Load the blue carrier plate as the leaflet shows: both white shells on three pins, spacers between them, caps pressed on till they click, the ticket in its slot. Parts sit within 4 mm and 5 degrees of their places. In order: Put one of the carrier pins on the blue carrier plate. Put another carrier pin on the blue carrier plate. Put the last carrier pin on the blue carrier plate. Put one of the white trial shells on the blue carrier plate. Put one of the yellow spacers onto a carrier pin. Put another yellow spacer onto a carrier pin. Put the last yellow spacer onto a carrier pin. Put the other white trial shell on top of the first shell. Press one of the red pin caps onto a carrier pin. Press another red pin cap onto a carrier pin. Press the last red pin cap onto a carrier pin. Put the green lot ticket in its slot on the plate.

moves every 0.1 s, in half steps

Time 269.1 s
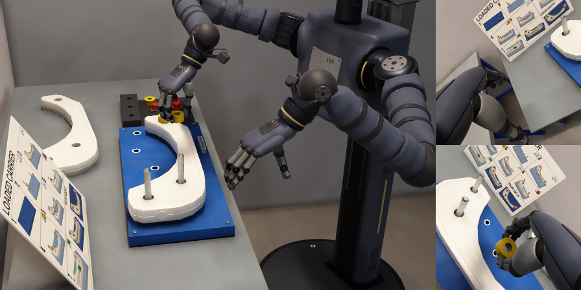C528 R473675614500600501422500438031t515524624i524569625m506571625r490543557l478542552e475623711 L520661516500600500598500518096t515512623i521394624m504394625r487393622l472396602e606660528

R511500395500484500500t500504499i500499499r500499501l501499501
R512502396500482500500t500503499m500498499r500499503l501499502
R511504402498482501500t499502500r500499504l500499503
R509504410498484501500i500500501l500499503
R506508434498488501500t500506499i499498500m500497499
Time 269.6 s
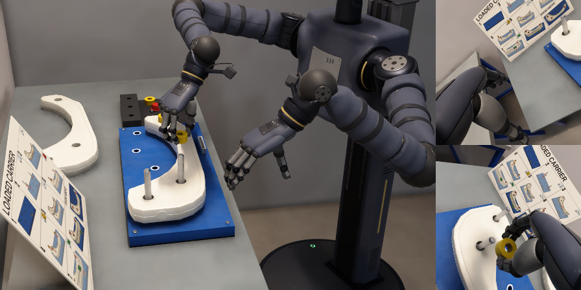C528 R476676587500600501432501427033t515523625i524570625m506571625r490541561l479540555e477624687 L520661516500600500598500518096t515512623i521394624m504394625r487393622l472396602e606660528

R504514459498494501500t501508499i499497500l501500500
R500518479t501506499r500500499l500501499
R498518492t500504499i500499500m500497500
R497512499498498501500t500503499r499500500l500500501
Rm500498500r500500501
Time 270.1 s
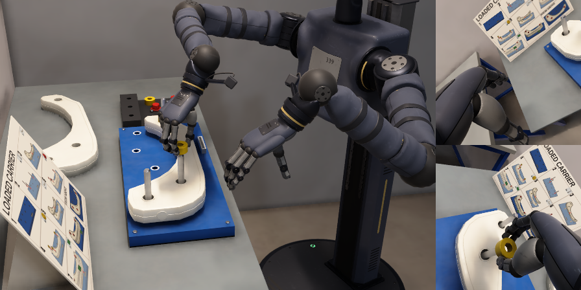C528 R476680583500600500434500425032t515523624i524570625m506571625r490541560l479540555e478627681 L520661516500600500598500518096t515512623i521394624m504394625r487393622l472396602e606660528

R501500502t500502500i500499500r500499502
Rr500499502l500499502
Rr500499502
R500502500497502499500r500500502
R499506498495500498500
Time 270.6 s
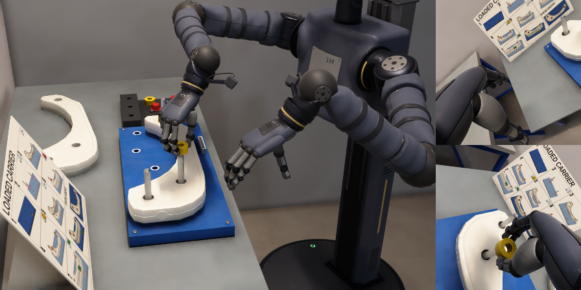C528 R477680583500600499434499425033t515523625i524570626m506571625r490540563l478539557e478627682 L520661516500600500598500518096t515512623i521394624m504394625r487393622l472396602e606660528

R500512500l501500501
R500518500497500499500m500499500r500500501
R502524499
R500528500t500502500
R500542500
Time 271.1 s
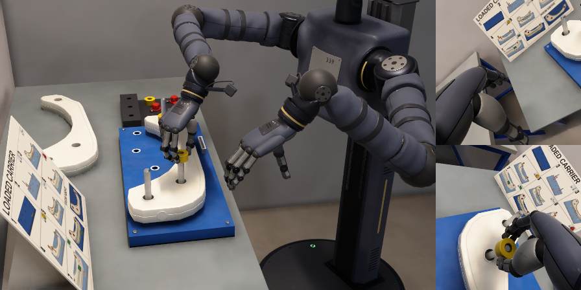C528 R476686583500600497434498425033t515523625i524570626m506571626r490541565l479539558e477631682 L520661516500600500598500518096t515512623i521394624m504394625r487393622l472396602e606660528

R500554500e499520494
R500558500
R500552500
R500540500
R500526500
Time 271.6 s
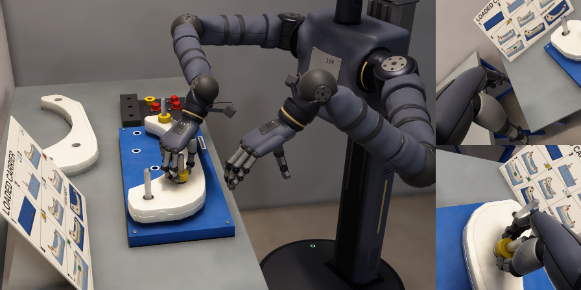C528 R476700582500600497434498425033t515522625i524570626m506571626r490541565l479539558e476637681 L520661516500600500598500518096t515512623i521394624m504394625r487393622l472396602e606661528

R500514500
R500504500
hold
hold
Rt500501500i500500499m500499500
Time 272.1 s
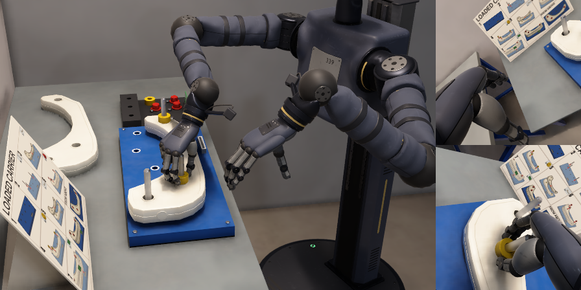C528 R476701582500600497434498425033t515522625i524569626m506571626r490541565l479539558e476638681 L520661516500600500598500518096t515512623i521394624m504394625r487393622l472396602e606661528

R500496500t500499500i500499500m500499500
Rt500498500i500502500m500502500
R501494502t500497500i500503501m500503500
R501486502500504500500t500496500i500505500m500505500
R500470500500508500500t500492500i500509500m500509500
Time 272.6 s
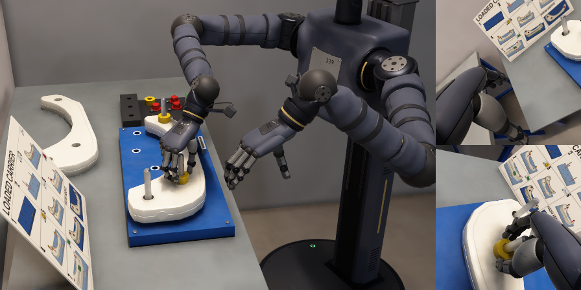C528 R476698583500600497432498427041t515518625i524573626m506575626r490541565l479539558e476637681 L520661516500600500598500518096t515512623i521394624m504394625r487393622l472396602e606661528

R502444499500512500500t500492500i500509500r500500501l500500501
R503420498500516500500
R501402506500522500500t500498499l500500501
R497400523502524499500r500500501
R490432559502526499500
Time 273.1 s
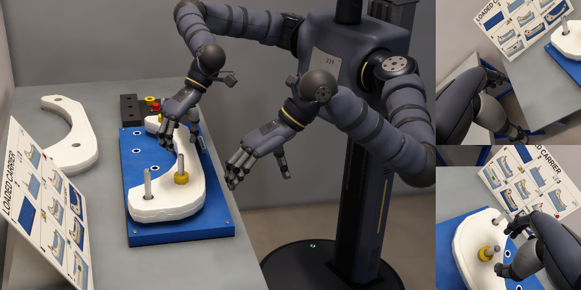C528 R476676586500600497420498440054t515512624i524581626m506582626r490541566l479539559e478625681 L520661516500600500598500518096t515512623i521394624m504394625r487393622l472396602e606661528

R481470591502526499500
R475494611502524499500
R473502614502522499500
R474504612502522499500
R474502609502524499500
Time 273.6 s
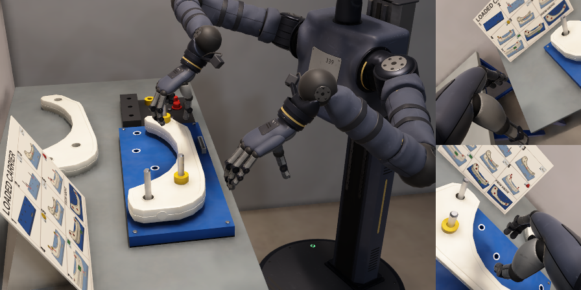C528 R469674615500600497408499460054t515512624i524581626m506582626r490541566l479539559e475622703 L520661516500600500598500518096t515512623i521394624m504394625r487393622l472396602e606661528

R474500609502524499500
R475502611502524499500e509500594
R476504612502522499500
R478504611503522501500
R478504611503524501500
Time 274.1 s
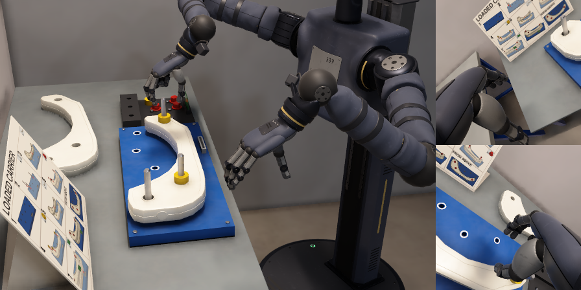C528 R463674645499600498402499481054t515512624i524581626m506582626r490540566l479539559e478624729 L520661516500600500598500518096t515512623i521394624m504394625r487393622l472396602e606660528

R475502611502524499500
R474500609502522499500
R473500607502522499500
R476500608502524499500
R476502608502524499500
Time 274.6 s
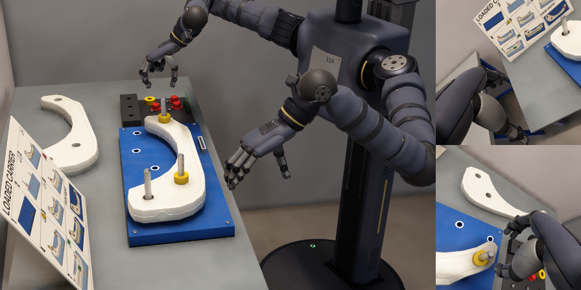C528 R456675675500600499400500503054t515512624i524581626m506582626r490540566l479539559e489632753 L520661516500600500598500518096t515512623i521394624m504394625r487393622l472396602e606660528

R475508606502524499500
R474514604500524500500
R475524606502524499500
R477532605503522501500
R478540600503522501500
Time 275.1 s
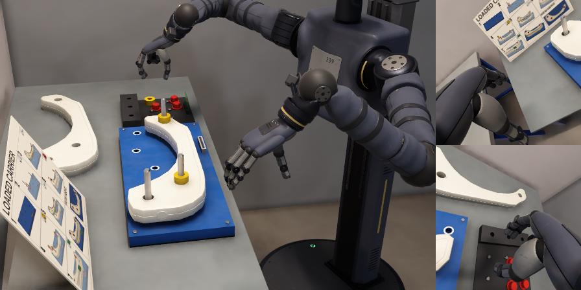C528 R449681704500600499403500525054t515512624i524581626m506582626r490541566l479539559e504641771 L520661516500600500598500518096t515512623i521394624m504394625r487393622l472396602e606660528

R478546595500524500500
R478550595500524500500
R477552598500524500500e550528527
R477554598503522501500e547526522
R478554595503522501500e538520518
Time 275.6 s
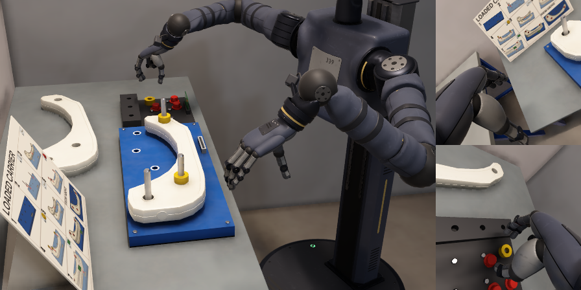C528 R442695730500600500411500545054t515512624i524581626m506582626r490541566l479539559e518649779 L520660516500600500598500518096t515512623i521394624m504394625r487393622l472396602e606661528

R480556587500522500500
R483560576500522500500
R489562550501514502500
R498564524
R500552509
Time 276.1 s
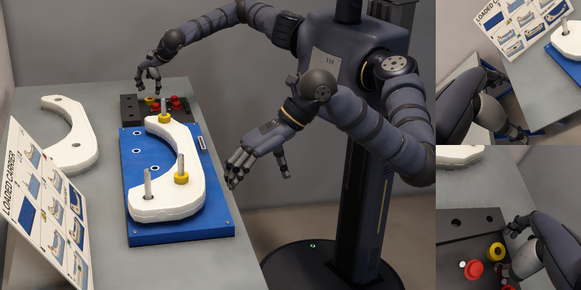C528 R439712744500600500417500556054t515512624i524581626m506582626r490541566l479539559e522650781 L520661516500600500598500518096t515512623i521394624m504394625r487393622l472396602e606661528

R501534502
R500516500
hold
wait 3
R500506500
R500512500
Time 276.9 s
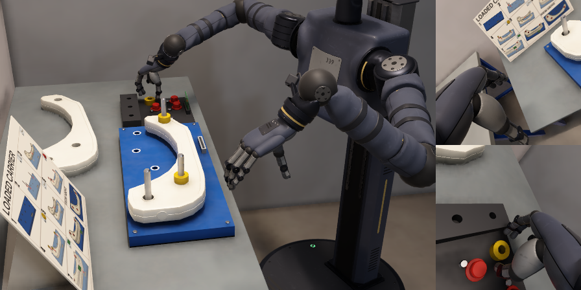C528 R439715745500600500417500556054t515512624i524581626m506582626r490541566l479539559e522649781 L520661516500600500598500518096t515512623i521394624m504394625r487393622l472396602e606661528

R500518500
R501522502
R503522501
R503516501
R500508500
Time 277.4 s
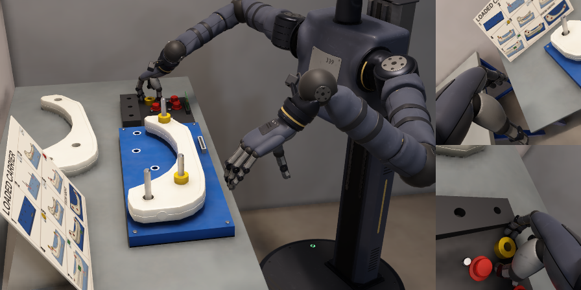C528 R440721745500600500417500556054t515512624i524581626m506582626r490541566l479539559e520649781 L520661516500600500598500518096t515512623i521394624m504394625r487393622l472396602e606661528

hold
hold
hold
R498498501t500509500i500492499m500491499
Rt501505500i500498499m500497499
Rt501518498i499492499m500491498r500500498l500500499
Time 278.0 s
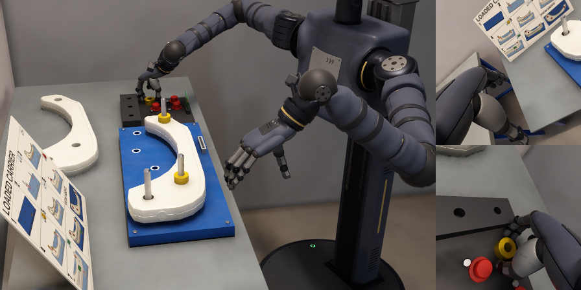C528 R439721745500600500417500556044t515518624i524577625m506576625r490541566l479539559e520649780 L520661516500600500598500518096t515512623i521394624m504394625r487393622l472396602e606661528

Rt503531491i499485497m499485495r500500497l500500497
Rt500502500i500496500m500496500r500500501l500500501
R498498501t500499501m500500501r500500501
R498488501t501514497i499493499m500493499r500500499l500501500
R500474500t503531489i498485496m500486495r500500497l500500497e508508502
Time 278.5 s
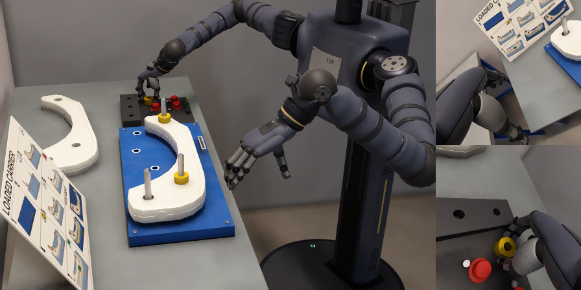C528 R439719745500600500417500556031t516526624i523571625m506572625r490541564l479540559e520649781 L520661516500600500598500518096t515512623i521394624m504394625r487393622l472396602e606661528

R500456500t503532488m500486495r500500497l501500497e512510505
R501440497t502527491i499486497r500500497l501500498e512508505
R504422482500496500500t501522493i499488497m500488496r500500497l501501498
R505414460499490498500t501518495i499490498m500490497l500500498
R506424434501484497500t501513497i499493499m500493498r500500497l500500498
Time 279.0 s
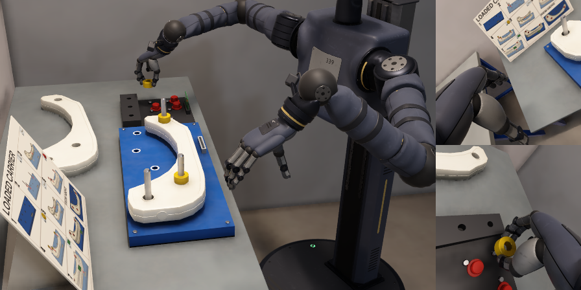C528 R440700739500600499414500552030t515526624i524571625m506572625r490540560l479540555e522650781 L520661516500600500598500518096t515512623i521394624m504394625r487393622l472396602e606661528

R506440414502478499500t500509498i499496500m500495499l500500498
R506448402500476500500t500506499i499497500m500497500r500501497l500501498
R507448399500476500500t500504499i499498500m500498500l500501498
R507450399500476500500t500503500i499498500r499502499l500501499
R506452402500476500500t500502500i500499500m500498500r499501501l500500501
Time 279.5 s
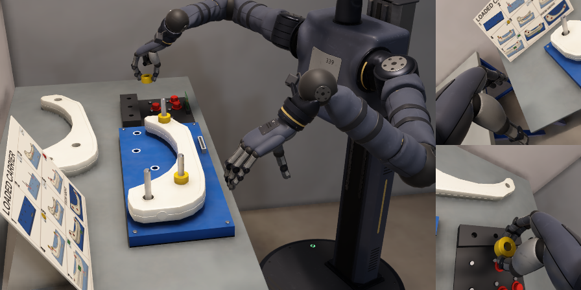C528 R442686712500600500405500531032t515525624i524572626m506572625r490542557l479541552e509645775 L520661516500600500598500518096t515512623i521394624m504394625r487393622l472396602e606661528

R509452403499478498500r500500502l500500502e447464459
R511454402499478498500t501502500m500499500r500499503l500499502e448458456
R510460400500476500500t501501499r500499503l501499502
R509468398500476500500i499500499r500500503l501499502
R507478395498476501500t500501500i499500500l500500502
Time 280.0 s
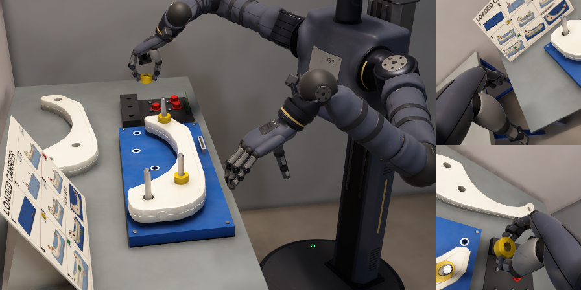C528 R445675685500600501400500510033t516524624i524572625m506572626r490541562l479540555e495635761 L520661516500600500598500518096t515512623i521394624m504394625r487393622l472396602e606660528

R507488395497476499500t500503500i500499500m500499499r500500502l500500502
R509496394499476498500t500508499i500497500m500497499l500500501e454468432
R512500392500476500500t501514497i500494499m500495498r500500498l500500498e458468425
R512502392498476501500t500511497i499495499
R512502392498476501500t500508498r500500497l501501498
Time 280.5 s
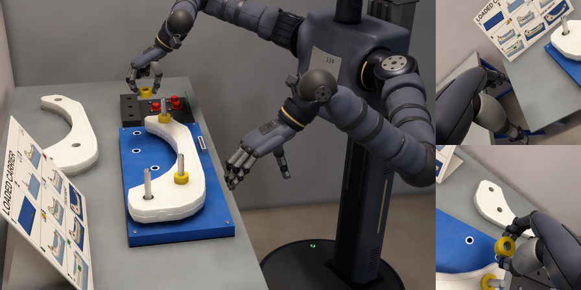C528 R448675655500600500401500487031t516526624i524572625m506572625r490541561l478540555e482627742 L520661516500600500598500518096t515512623i521394624m504394625r487393622l472396602e606660528

R509500391500478500500t500505499i499496499m500496499r500501497l501501498
R509500391500478500500t500505499
R510500393498476501500
R510498396498476501500i500497500m500497500e484488419
R510498396498476501500
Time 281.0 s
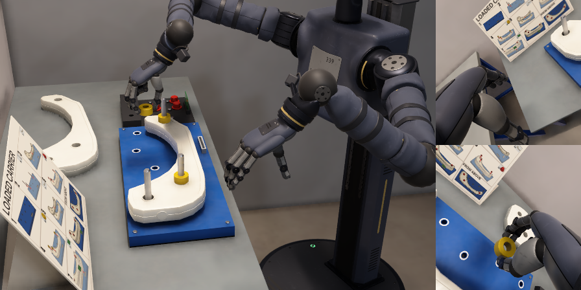C528 R451674626500600501406501466032t515525624i524571625m506571625r490542558l479541553e476624718 L520661516500600500598500518096t515512623i521394624m504394625r487393622l472396602e606660528

R511498395498476501500
R510498393498478501500t500505499i499498499
R507496390498478501500t500504499m500498499r500500501l500500501
R507496390498476501500t500503500r500500502
R508498392500476500500r500499502l500499502
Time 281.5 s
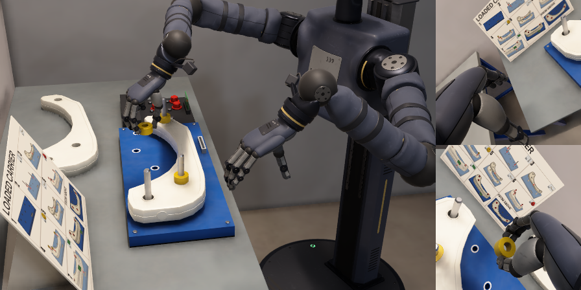C528 R453674596501600501416501446032t515524624i523571625m506571625r490542560l479541554e475624693 L520661516500600500598500518096t515512623i521394624m504394625r487393622l472396602e606660528

R509498391498476501500t501507499i500497500m500497499
R512498392498478501500t501508498r500500499l500500499
R510498400498478501500t501506499
R508500413498480501500t500504499i500498500m500498500
R505510435498484501500t500503500r500500501l500500501
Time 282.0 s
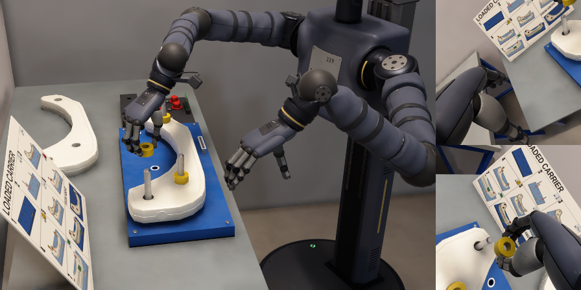C528 R457674569501600501429501430032t516525624i524572626m506572625r490541559l478541553e483628668 L520661516500600500598500518096t515512623i521394624m504394625r487393622l472396602e606660528

R503516457498490501500t500502500i500499500m500498500
R502520478r500500502l501499502
R500518491t500502499m500499499r500499502l501499502
R499512498r500499502l500499502
Rr500500502l500500502
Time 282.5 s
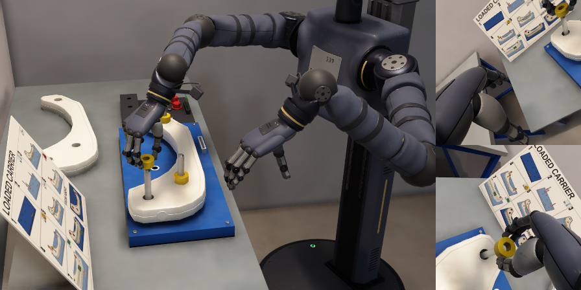C528 R457678564500600500431500428033t516524624i524571626m506572625r490540562l479539556e485632662 L520661516500600500598500518096t515512623i521394624m504394625r487393622l472396602e606660528

hold
Rt500507499i499497499m500497500
Rt500510498i499496499m500496499r500500497l500501498
R501502502497500499500
R501506502495500496500t500508499
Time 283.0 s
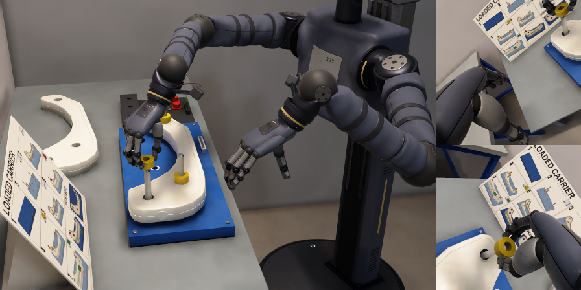C528 R457679565501600499431500428031t515525624i524571625m506571625r490541561l479540555e485632663 L520661516500600500598500518096t515512623i521394624m504394625r487393622l472396602e606660528

R498510501494500494500t501507499r500500497l500501498
R497512499493500495500t501506499m500497499l500501498
R500514500t500505499i500498500m500498500r499501498
R501518502t500504499r499501500
R501528502t500503500i500499500m501499500r500500502l501499501
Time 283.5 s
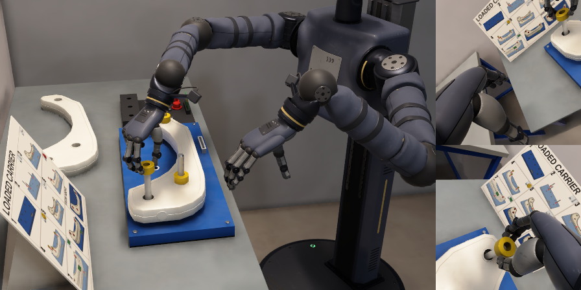C528 R457683564504600495431499428032t515525624i524572626m506572626r490542558l478541553e483635665 L520661516500600500598500518096t515512623i521394624m504394625r487393622l472396602e606660528

R498538501t500502500r500500503l501499502
R498548501r500499503l501499502
R501554502t500502500r500500503l500499502
R501552502l500499502
R501546502t500501500r500500502
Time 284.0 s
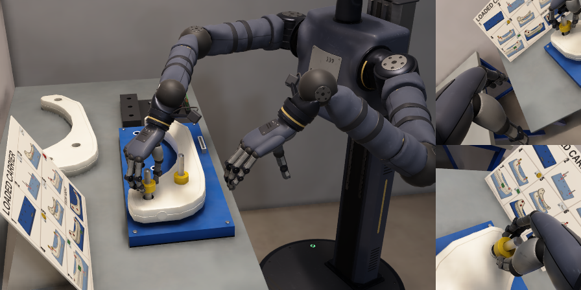C528 R457697565504600495431499428033t515524625i524572626m507572626r490541563l479539557e483641665 L520661516500600500598500518096t515512623i521394624m504394625r487393622l472396602e606660528

R501536502l500500501
R500522500l500500501
R500510500i500499500r500500501
hold
Rm500499500
R500502500
hold
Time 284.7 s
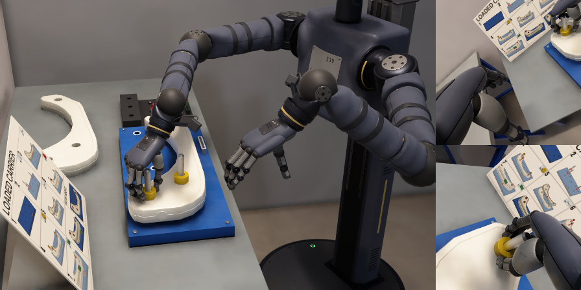C528 R457701565504600495431499428033t515524625i524572626m507572626r490541564l479539558e483644665 L520661516500600500598500518096t515512623i521394624m504394625r487393622l472396602e606660528

R500500500t500501500i500499500m500499500
R500498500t500499500i500501500m500501500
R500496500t500498500i500503500m500502500
R500494500t500496500i500504500m500504500
R500484500t500495500i500505500m500505500
R500470500500504500500t500488500i500510500m500511500r500500501l500500501
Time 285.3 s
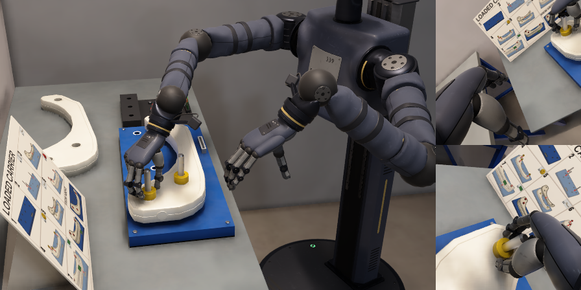C528 R457698564504600495430499428043t515519625i524577626m507577626r490541564l479539558e483643665 L520661516500600500598500518096t515512623i521394624m504394625r487393622l472396602e606660528

R502442499500508500500t500482500i500517500m500518500
R503416501500510500500t500476499i499522499m500523499l500500501
R497400506503512501500t500477498i499521499m500522500r500499501
R490404519503514501500
R469434550502516499500i500506499
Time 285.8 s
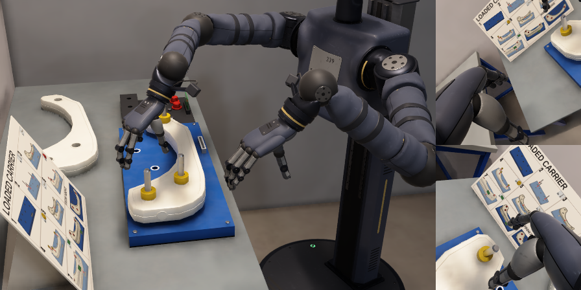C528 R456676567503600496423499437096t515489623i523605624m507606626r490540566l478539559e484631665 L520661516500600500598500518096t515512623i521394624m504394625r487393622l472396602e606660528

R448472582502516499500
R441494598503514501500
R444498601503514501500
R447498597502514499500
R446498595500514500500
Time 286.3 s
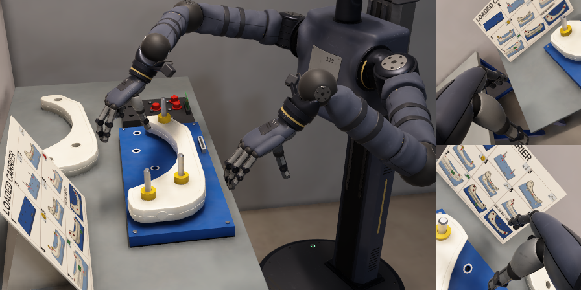C528 R440674593502600497415500448096t515488623i524606624m507606626r490540566l478539559e476628685 L520661516500600500598500518096t515512623i521394624m504394625r487393622l472396602e606660528

R443498594501514502500
R439498595503514501500
R441500595502514499500
R446500595502512499500
R446502595503512501500
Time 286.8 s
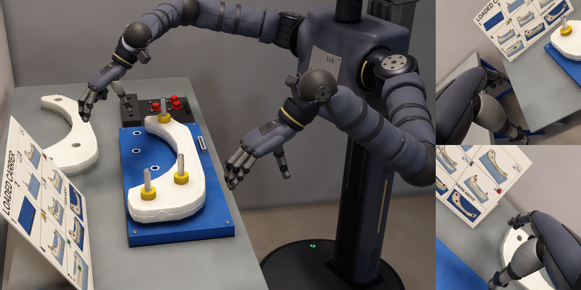C528 R424674619501600497409500459096t515488623i524606624m507606626r490540566l478539559e474629705 L520661516500600500598500518096t515512623i521394624m504394625r487393622l472396602e606660528

R441502595503514501500
R441502595502514499500e505500553
R441502595502514499500
R444498596501514502500
R447498597501514502500
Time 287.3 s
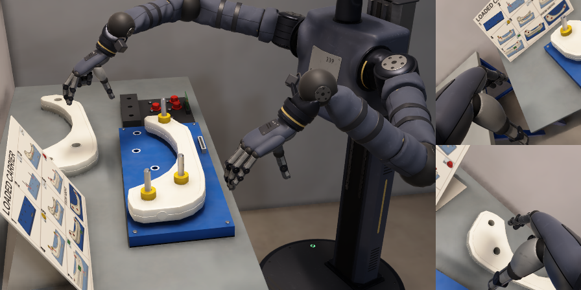C528 R408674645501600498404500472096t515488623i524606624m507606626r490540566l478539559e475630720 L520661516500600500598500518096t515512623i521394624m504394625r487393622l472396602e606660528

R447498597503514501500
R446500595503514501500
R450514590503514501500
R456532580500514500500
R467558555500510500500
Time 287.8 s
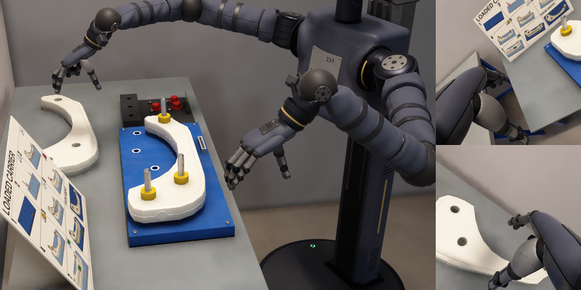C528 R395679669501600499401501484096t515488623i524606624m507606626r490540566l478539559e476633729 L520661516500600500598500518096t515512623i521394624m504394625r487393622l472396602e606660528

R483580530
R492590514
R496590505
R498588501
R500582500e498524492
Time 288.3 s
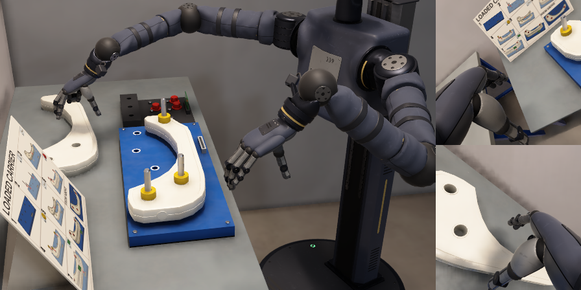C528 R393703672501600500401501485096t515488623i524606624m507606626r490540566l478539559e476642730 L520661516500600500598500518096t515512623i521394624m504394625r487393622l472396602e606660528

R501562502
R503538501
R502518499
hold
hold
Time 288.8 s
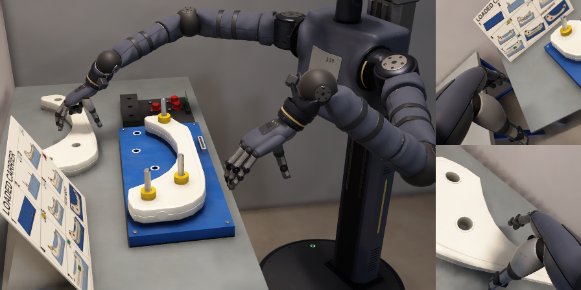C528 R393710672500600500401500485096t515488623i524606624m507606626r490540566l478539559e475645729 L520661516500600500598500518096t515512623i521394624m504394625r487393622l472396602e606660528

R502510499
R504524500
R504534500
R503538498
R502534499
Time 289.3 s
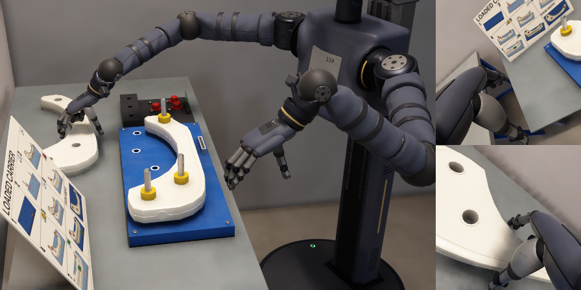C528 R394718672501600500401501485096t515488623i524606624m507606626r490540566l478539559e475648728 L520661516500600500598500518096t515512623i521394624m504394625r487393622l472396602e606660528

R500528500
R501514502
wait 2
R500500500
Rt500504501i500493501m499496499
R498500501t500511501i500485501m499488499
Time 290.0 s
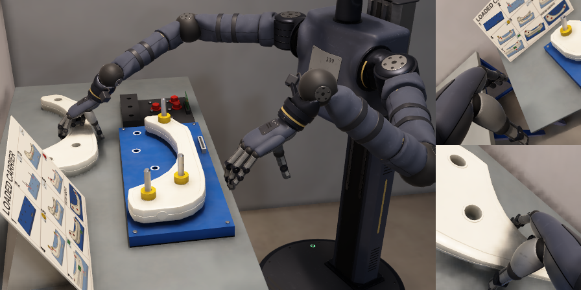C528 R394721672500600500401500485096t515489623i524604625m507605626r490540566l478539559e475649728 L520661516500600500598500518096t515512623i521394624m504394625r487393622l472396602e606660528

R497500502t500512501i500486501
Rt500513500i500502500m500488500
Rt500503500i500500501m500499500
R500500500t500514501i500491500m500494500r500501499l501500499
Rt501530499i499479500m500488499r500500497l501500497
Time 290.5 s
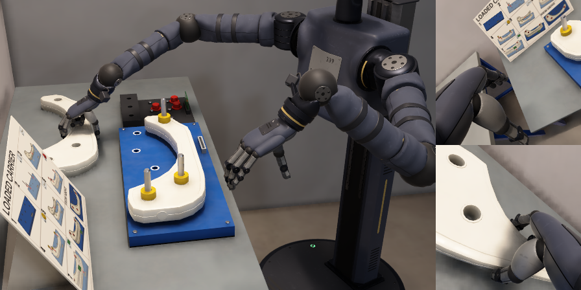C528 R393721672500600500401500485076t515502624i524594626m506593625r490540566l479539559e475650728 L520661516500600500598500518096t515512623i521394624m504394625r487393622l472396602e606660528

Rt502544495i499477499m500481498
R500496500r500500497
R500486500t503544491i499473498m500482497r500500497l500500498
R500472500i498472498l500500498
R502458499t504543491r500500497l500501498
